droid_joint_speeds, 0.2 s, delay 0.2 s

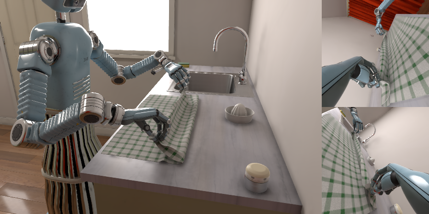R joints 13 38 20 103 77 -70 -55, 535 -296 67, 37 -1 -93, 62 75 24, 0, tips 15 78 127, 25 91 128, 6 91 128, -11 90 122, -27 93 106. L joints 13 40 16 102 87 -67 -77, 536 269 72, 56 2 -83, -37 90 -23, 0, tips 15 -79 126, 25 -93 128, 7 -96 128, -11 -90 122, -28 -93 106. Torso joints 416. Camera 709 -1012 466, -21 91 -37, 98 22 0

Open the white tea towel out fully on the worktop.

[-0.17, -0.08, 0.05, 0.09, 0.06, 0.06, -0.20, 1.00, 0.000, 0.000, 0.000, 0.000, 0.000, 0.000, 0.000, 0.000, 0.000, 0.000, 0.000, 0.000, 0.000, 0.000, 0.000, -0.16, -0.06, 0.06, 0.05, 0.12, -0.02, -0.32, 1.00, 0.000, 0.000, 0.000, 0.000, 0.000, 0.000, 0.000, 0.000, 0.000, 0.000, 0.000, 0.000, 0.000, 0.000, 0.000, 0.000]
